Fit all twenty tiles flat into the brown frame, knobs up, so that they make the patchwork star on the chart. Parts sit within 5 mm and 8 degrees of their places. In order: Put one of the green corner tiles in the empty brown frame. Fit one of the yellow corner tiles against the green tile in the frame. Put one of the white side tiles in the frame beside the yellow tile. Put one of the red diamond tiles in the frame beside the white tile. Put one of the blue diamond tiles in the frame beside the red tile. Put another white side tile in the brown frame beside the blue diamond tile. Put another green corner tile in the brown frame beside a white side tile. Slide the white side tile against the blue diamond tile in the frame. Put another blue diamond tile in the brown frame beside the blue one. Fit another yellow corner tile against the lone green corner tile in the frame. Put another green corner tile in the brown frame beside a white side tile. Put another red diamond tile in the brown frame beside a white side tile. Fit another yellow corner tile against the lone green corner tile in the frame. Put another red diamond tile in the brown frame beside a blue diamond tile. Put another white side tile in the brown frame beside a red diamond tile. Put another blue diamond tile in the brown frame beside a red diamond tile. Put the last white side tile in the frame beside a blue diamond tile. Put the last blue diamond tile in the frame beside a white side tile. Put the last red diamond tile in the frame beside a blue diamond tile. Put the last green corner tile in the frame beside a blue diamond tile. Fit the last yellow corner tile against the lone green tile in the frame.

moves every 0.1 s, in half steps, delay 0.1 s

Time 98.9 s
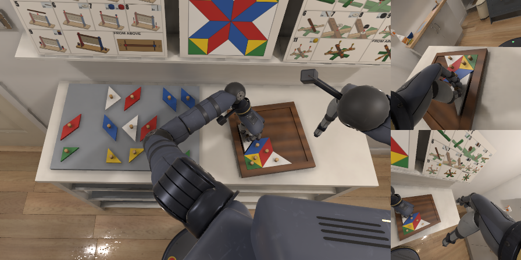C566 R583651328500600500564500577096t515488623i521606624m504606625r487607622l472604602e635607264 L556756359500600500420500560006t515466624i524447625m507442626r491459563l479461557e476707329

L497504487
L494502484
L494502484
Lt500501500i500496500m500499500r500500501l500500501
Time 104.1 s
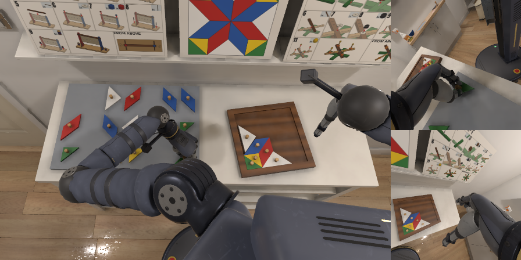C566 R583651328500600500564500577096t515488623i521606624m504606625r487607622l472604602e635607264 L496754337500600500413500550007t515465625i524443625m507444626r490459564l478461558e429686293

L537476500
L559486501500498500500
L579496502500496500500
L596498500500496500500
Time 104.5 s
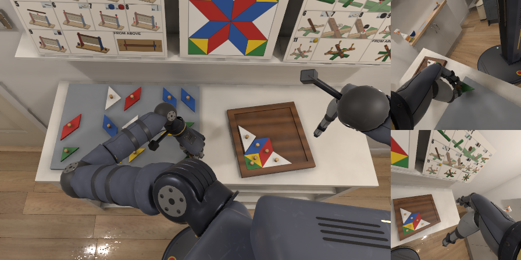C566 R583651328500600500564500577096t515488623i521606624m504606625r487607622l472604602e635607264 L504749336500600500413500549007t515465625i524443626m507444626r490459563l479460557e430687297

L606498497500496500500
L603498499
L599498503502496499500
L599498503500494497500e573554529
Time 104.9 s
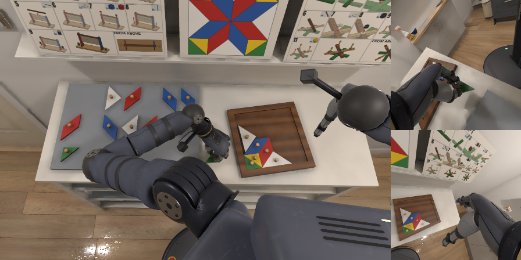C566 R583651328500600500564500577096t515488623i521606624m504606625r487607622l472604602e635607264 L526749336499600500412499547007t515465625i524443626m507444626r490459563l479460557e440695309

L602498501e583556525
L602498504500496500500
L601498509500496500500
L603498511502496499500
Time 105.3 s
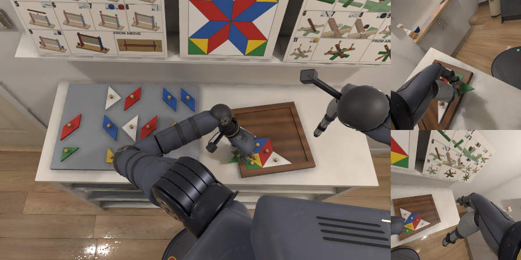C566 R583651328500600500564500577096t515488623i521606624m504606625r487607622l472604602e635607264 L548748337499600500410499544007t515465625i524443626m507444626r490459563l479460557e458706316

L604498509502496499500
L603498505500496497500
L603500505500496497500
L603502505500496500500
